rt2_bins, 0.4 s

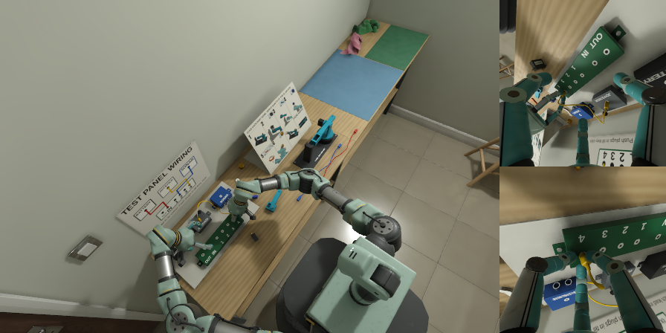R 593 -8 881, 18 29 -94, 49 80 34, 15, tips 0 -20 146, 14 6 151, -11 4 149. L 599 184 973, -12 -39 -91, 28 87 -40, 104, tips 0 60 147, 52 -30 147, -52 -30 146. Base. Camera 142 212 2069, 41 -34 -85, -75 -65 -10

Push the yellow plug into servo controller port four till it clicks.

0 128 128 128 128 128 128 219 128 126 128 140 132 132 117 131 132 128 128 128 128 128 128 68 128 128 128 128 128 128 128 128 128 128 128 128
